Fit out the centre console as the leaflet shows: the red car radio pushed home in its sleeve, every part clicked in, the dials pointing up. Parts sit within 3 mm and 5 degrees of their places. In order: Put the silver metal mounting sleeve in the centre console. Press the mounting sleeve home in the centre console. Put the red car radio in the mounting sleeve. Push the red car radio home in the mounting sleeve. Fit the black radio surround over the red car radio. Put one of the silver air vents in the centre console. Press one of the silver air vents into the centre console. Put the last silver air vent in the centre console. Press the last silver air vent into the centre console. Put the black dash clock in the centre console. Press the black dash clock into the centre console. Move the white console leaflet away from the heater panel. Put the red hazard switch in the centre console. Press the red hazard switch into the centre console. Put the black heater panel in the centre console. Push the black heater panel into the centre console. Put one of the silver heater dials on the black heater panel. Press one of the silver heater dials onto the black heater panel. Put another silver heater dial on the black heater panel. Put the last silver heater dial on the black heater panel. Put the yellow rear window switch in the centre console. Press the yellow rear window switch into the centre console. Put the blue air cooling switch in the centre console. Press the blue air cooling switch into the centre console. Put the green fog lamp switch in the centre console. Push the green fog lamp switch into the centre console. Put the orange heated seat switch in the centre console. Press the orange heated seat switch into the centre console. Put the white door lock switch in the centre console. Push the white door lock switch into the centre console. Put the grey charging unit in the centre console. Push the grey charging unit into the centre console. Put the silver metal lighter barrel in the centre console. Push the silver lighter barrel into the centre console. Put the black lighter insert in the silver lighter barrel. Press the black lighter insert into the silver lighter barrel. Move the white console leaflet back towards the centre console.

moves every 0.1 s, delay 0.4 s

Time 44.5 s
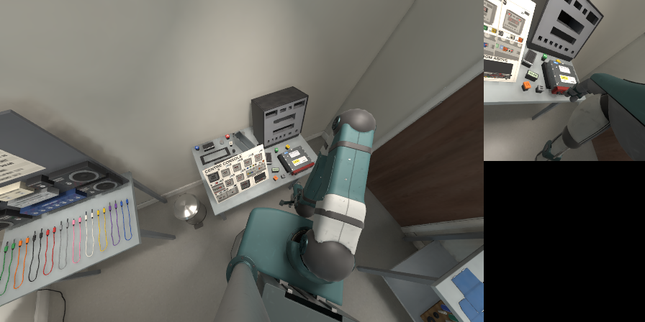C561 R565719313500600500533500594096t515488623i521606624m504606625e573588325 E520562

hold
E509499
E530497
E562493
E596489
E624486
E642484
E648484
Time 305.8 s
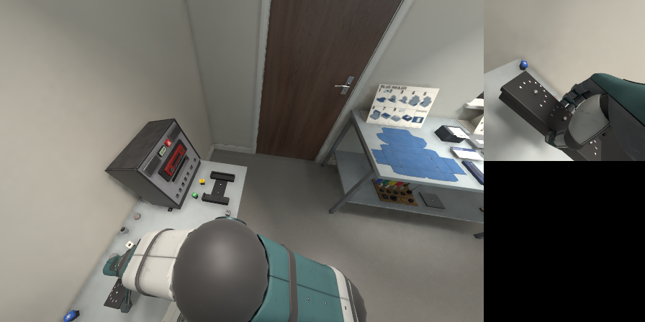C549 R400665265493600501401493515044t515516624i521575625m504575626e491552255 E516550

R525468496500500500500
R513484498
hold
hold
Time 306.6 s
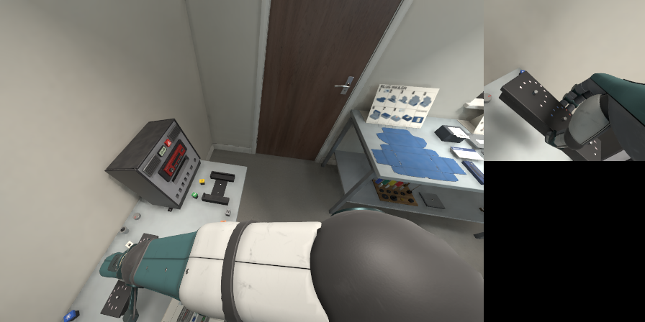C549 R417639263491600502401491514044t515516625i521575625m504575626e519535251 E516550

B527500497
B536500497
B543500496
B550500495
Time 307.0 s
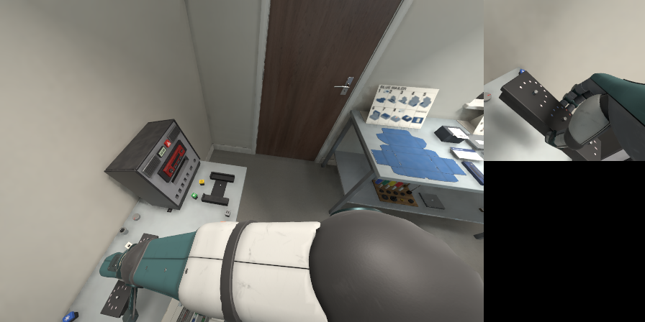C549 R417639263492600502401491514044t515516625i521575625m504575626e519535251 E516550

B557500494
B563500493
B567499492
B569499492
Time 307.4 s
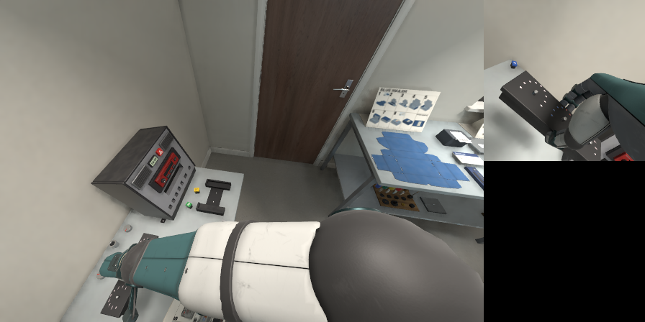C549 R417639263492600502401491514044t515516625i521575625m504575626e518535249 E516550

B571500494
B572500495
B570499493
R500499500 B569499492
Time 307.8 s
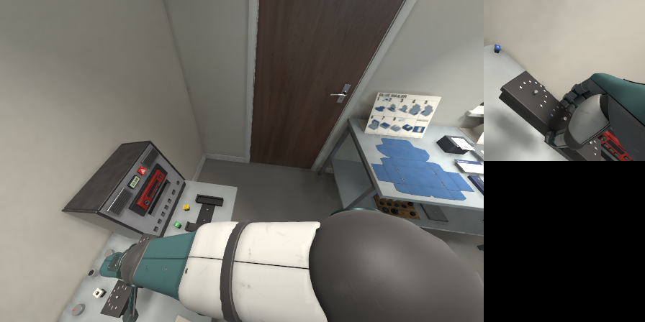C549 R417639263491600502401491514044t515516625i521575625m504575626e518535247 E516550

B566500495
B561500496
B556500494
Rt502523495 B549500494
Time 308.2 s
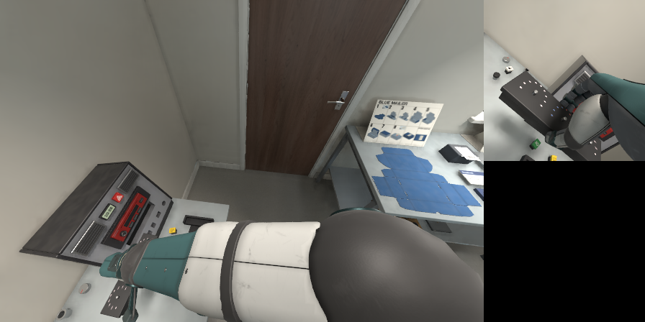C549 R417639263491600502401491514044t515516625i521575625m504575626e518535247 E516550

B542500495
B533500496
B525500497
B515500499
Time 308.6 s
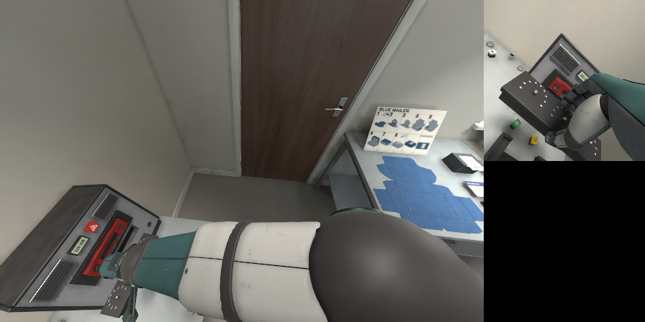C549 R417639263491600502401491514044t515516625i521575625m504575626e518535248 E516550

B506500500
hold
hold
hold
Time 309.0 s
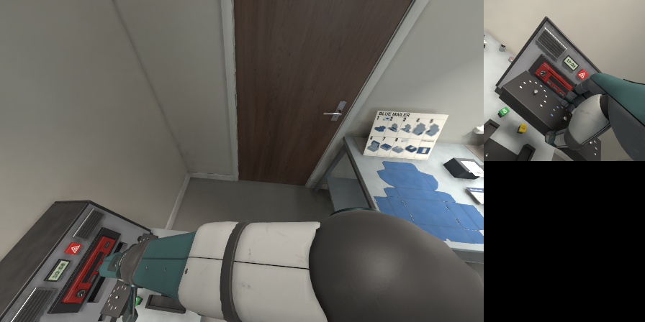C549 R416639262491600502401491514044t515516625i521575625m504575626e519535250 E516550

hold
E506500
E526501
E556503
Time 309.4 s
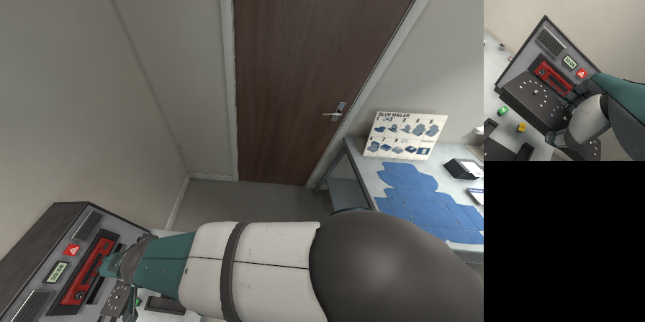C549 R417639263491600502401491514044t515516625i521575625m504575626e519535251 E516550

E589505
E618507
E640509
E652510
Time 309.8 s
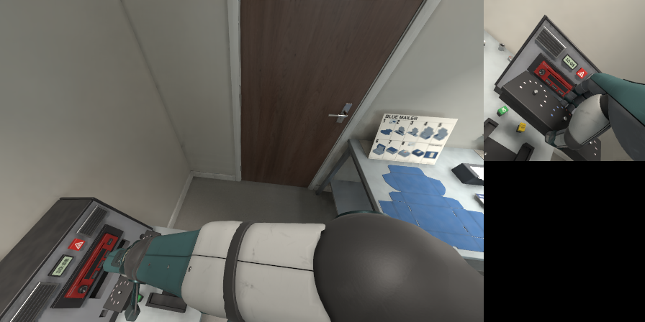C549 R418639267492600502402491520044t515516625i521575625m504575626e520535250 E520550

E653510
E642509
E621507
E592505
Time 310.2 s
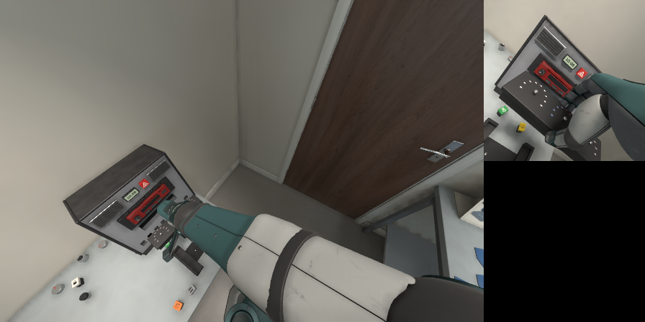C551 R445639300494600506423491564044t515516625i521575625m504575626e526535236 E548552

E556503
hold
hold
hold
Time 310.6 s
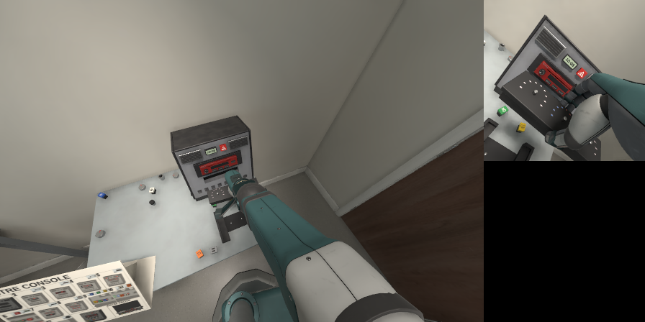C553 R492638317498600508472491596044t515516625i521575625m504575626e524534219 E582554

hold
hold
hold
R499504512507500500500
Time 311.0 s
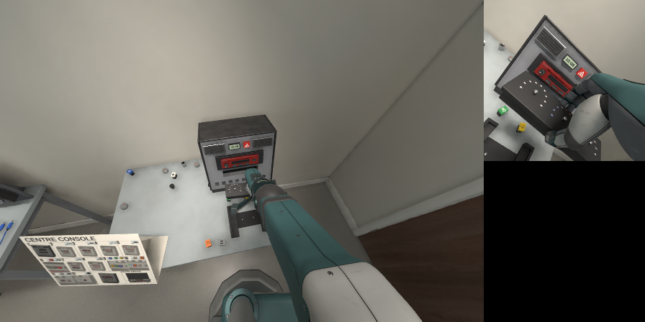C554 R504638317499600509485491599044t515516625i521575625m504575626e522534215 E590555

R499509524514499501500
R498515528518499501500
R497518526518499502500
R495523521518499502500
R493528517518499503500
R493532513518499503500
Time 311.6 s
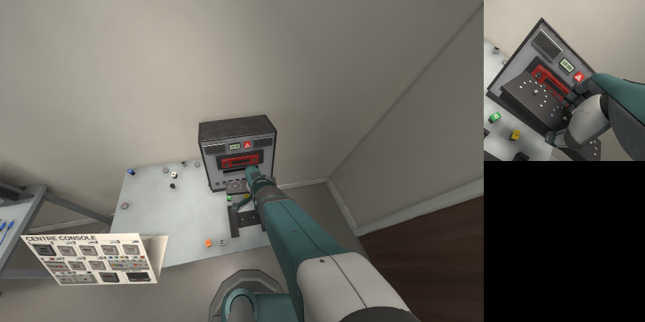C554 R504640322499598518485482597044t515516625i521575625m504575626e522535219 E590555

R494532509518499503500
R495531505518499503500
R496529503518499503500
R498527502518500503500
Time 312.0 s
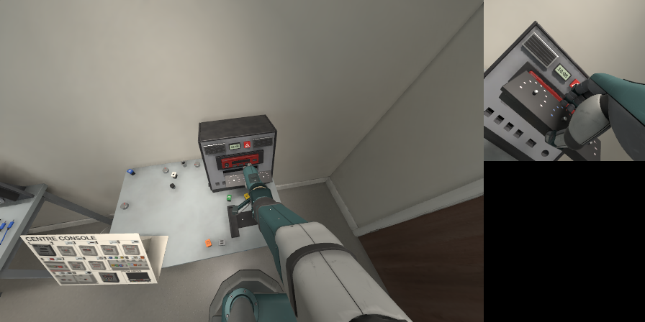C554 R501649333495590542485457589044t515516625i521575625m504575626e520542233 E590555

R499523502518500503500
R500520502518500502500
R500518503518500502500
R500517504518500502500
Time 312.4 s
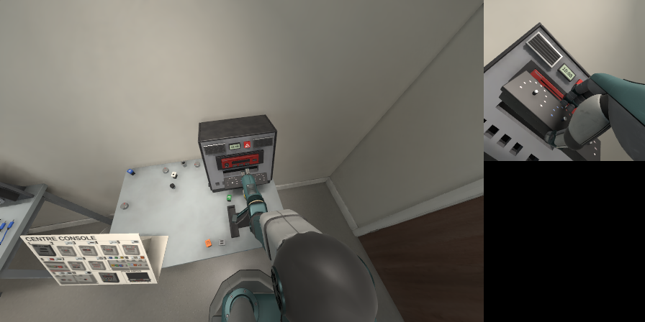C554 R499661336491576564486435575044t515516625i521575625m504575626e516557250 E590555

R500516506518500502500
R498515509518500503500
R497515511517500503500
R496514512514499503500
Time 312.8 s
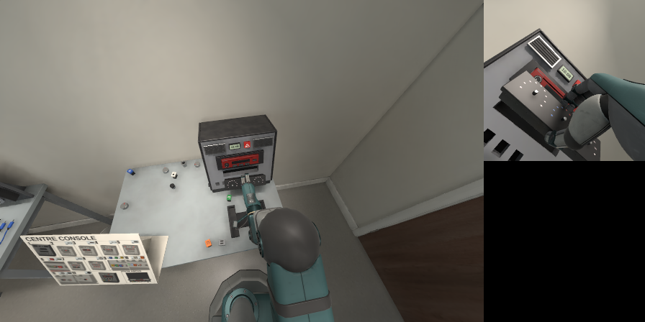C554 R499670338489557581489418556044t515516625i521575625m504575626e514576263 E590555

R495512512510499502500
R495508511506499501500
R496506510504500501500
R497503509
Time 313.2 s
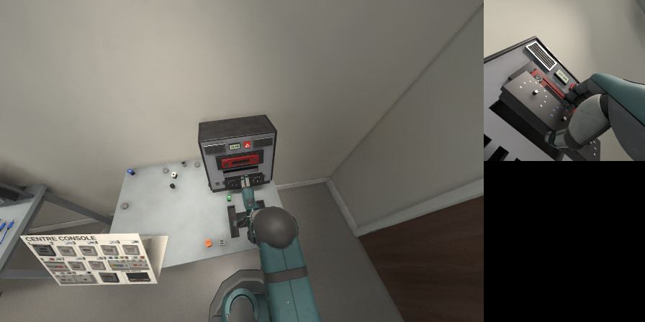C554 R498675342487534593492406533044t515516625i521575625m504575626e513597271 E590555

R498502508
R499500506500500500500
R500500503
R500500502
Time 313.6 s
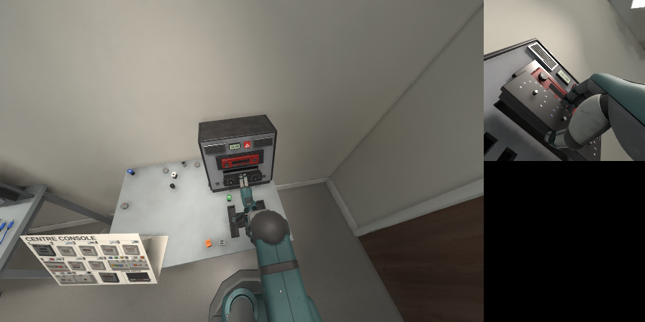C554 R496679347486523596494403523044t515516625i521575625m504575626e512608272 E590555

hold
hold
hold
hold
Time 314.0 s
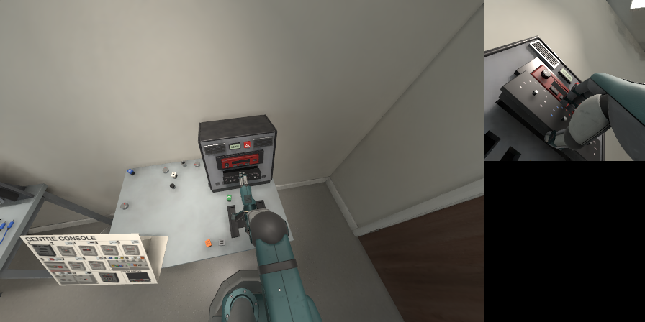C554 R496680350485523596495403522044t515516625i521575625m504575626e512609272 E590555

hold
R501500499
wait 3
R500499501502500500500
R500500503504500500500
R500501503505500500500
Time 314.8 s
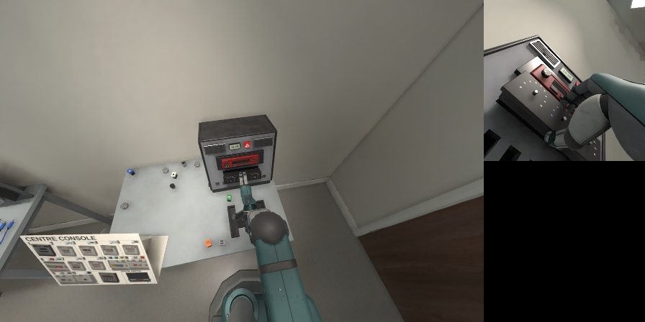C554 R496680350486523596495403522044t515516625i521575625m504575626e512610272 E590555

R500501503506500500500
R499501502505500500500
R499501502505500500500
R500501503
R500500504
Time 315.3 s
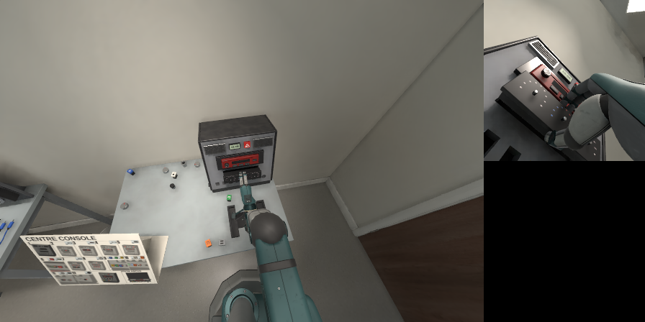C554 R496680351486518597495402518044t515516625i521575625m504575626e512613272 E590555

R499500504
R499501504
R499501502
R499500500
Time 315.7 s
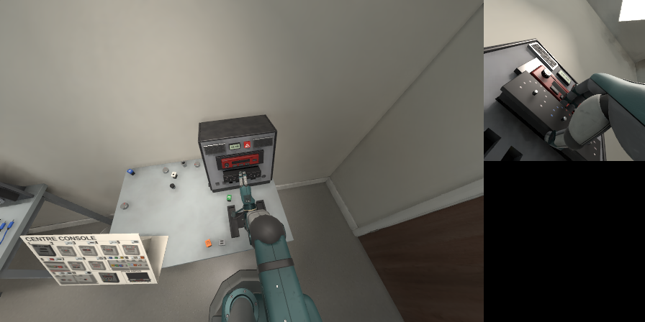C554 R496681353486512598495401511044t515516625i521575625m504575626e512618272 E590555

R498499500
R497499500
R498500499t501524495m500491497
hold
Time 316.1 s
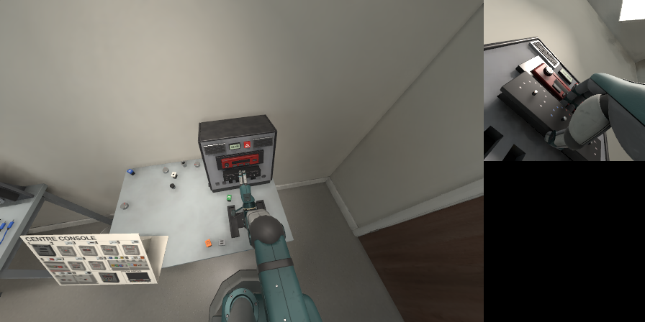C554 R495681354486512598495401512044t515516625i521575625m504575626e512619272 E590555

R499501500
R500501501499500500500
R500502501
R500501501498500500500t502525494i500485497
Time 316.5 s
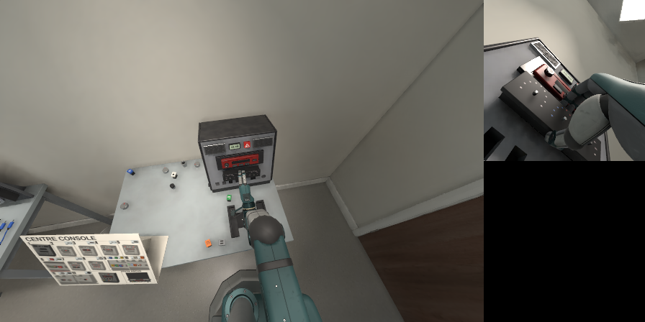C554 R494681354486512598495401512044t515516624i521575625m504575625e512619272 E590555

R500501502497500500500
R500500503496500499500
R500499503496500499500t502526494i500484496m500490497
R500498502496500499500
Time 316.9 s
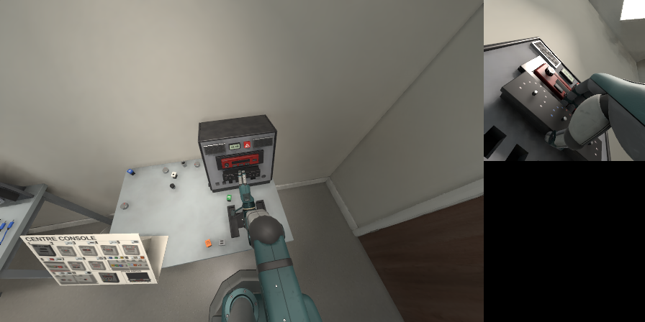C554 R494682355486513598495401512044t515516624i521575625m504575625e512619272 E590555

R500498502496500499500
R501497502496500499500
hold
hold
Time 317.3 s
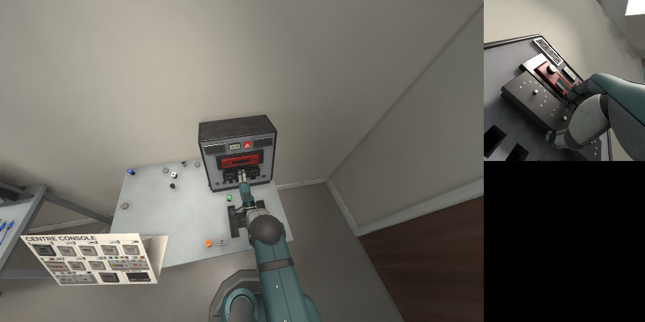C554 R494682356486518597494402517044t515516624i521575625m504576625e512616273 E590555

hold
R500500502
R500500503500500500500
R500500504
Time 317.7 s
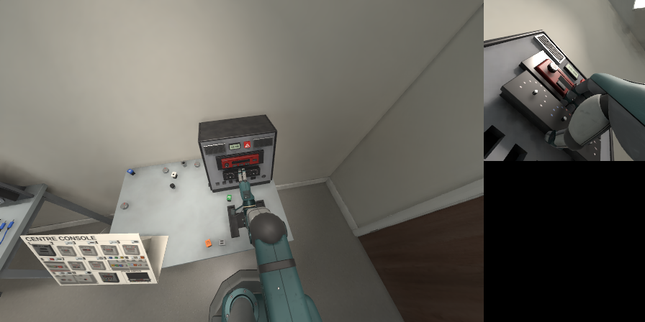C554 R495681356486523596493403522044t515516624i521575625m504575625e512613273 E590555

R500500504
R500500504500500500500
R500500504
R500500503
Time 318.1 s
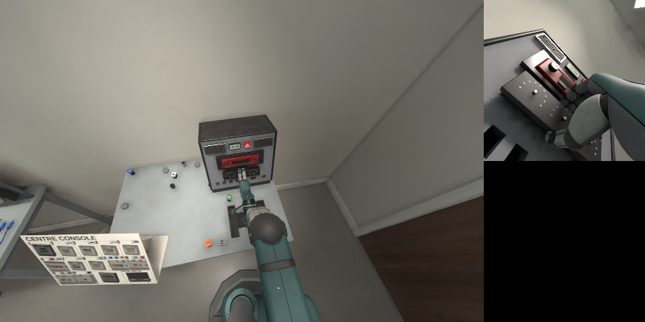C554 R495681357486523596493403522044t516516624i521575625m504575625e512613272 E590555

hold
hold
Rt500521496i499488498m500493498
Rt500507499i500496499m500498499
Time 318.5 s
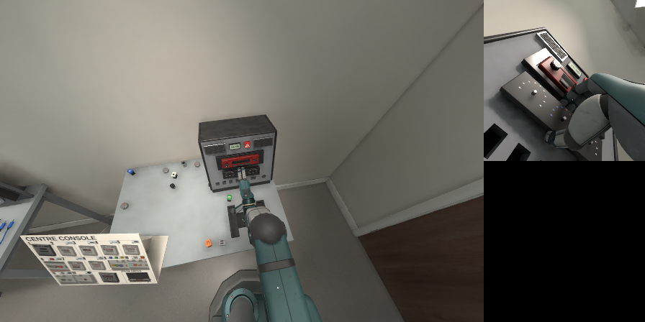C554 R494682359486523596493403522044t516516624i521575625m504575625e512614272 E590555

R500499500t500499500i500501500m500501500
Rt500497500i500503500m500503500
Rt500496500i500505500m500506500
Ri500507501m500508501
Ri500505500m500509501
Rt499500500m500510501
Rt500501500m500510501
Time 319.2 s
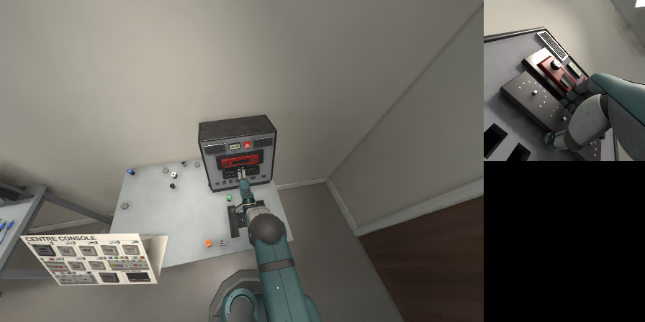C554 R494682359486523596493403522048t516513624i521576625m504575625e512614272 E590555

R500497496m500511501
R501496491t500501500i500502500m500511501
R501496487m500509501
R501497487m500504500
